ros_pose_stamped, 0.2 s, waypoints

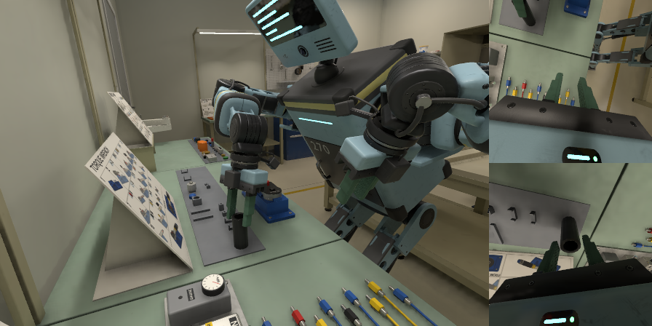R 481 142 77, 21 10 -97, -42 91 0, 45. L 315 319 174, 0 -46 -89, -100 0 0, 30. Base. Camera 631 651 368, -31 -91 -28, -94 34 -6
right_pose: {position: {x: 0.4811, y: 0.1424, z: 0.0773}, orientation: {x: -0.215, y: 0.970, z: 0.025, w: 0.112}}
right_gripper: {position: 0.0447}
left_pose: {position: {x: 0.3150, y: 0.3194, z: 0.1736}, orientation: {x: 0.688, y: -0.685, z: 0.170, w: 0.168}}
left_gripper: {position: 0.0300}
base: {forward: 0.0000, left: 0.0000, turn_left: 0.000}

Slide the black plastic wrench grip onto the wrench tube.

right_pose: {position: {x: 0.4806, y: 0.1425, z: 0.0692}, orientation: {x: -0.215, y: 0.970, z: 0.025, w: 0.112}}
left_pose: {position: {x: 0.3152, y: 0.3194, z: 0.1737}, orientation: {x: 0.688, y: -0.685, z: 0.170, w: 0.168}}
base: {forward: 0.0000, left: -0.0001, turn_left: 0.000}
